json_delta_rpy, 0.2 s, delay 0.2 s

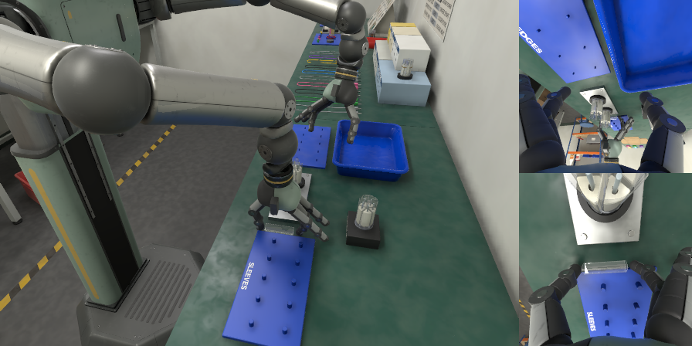R 560 -121 21, 1 8 -100, 100 2 1, 73, tips 0 -46 145, 23 101 130, 0 45 147, -23 102 129. L 643 202 106, -15 -34 -93, 92 -39 0, 105, tips 0 62 145, 23 -102 129, 0 -61 147, -23 -102 129. Base. Camera 664 -664 568, -21 79 -58, 97 24 -3

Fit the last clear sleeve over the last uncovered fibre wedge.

{"right": {"grip": 0.51, "thumb": {"thumb_x": 0.0, "thumb_y": 3.6, "thumb_z": 0.0}, "middle": {"middle_x": 0.0, "middle_y": -2.7, "middle_z": 0.0}}, "left": {"grip": 0.84}}
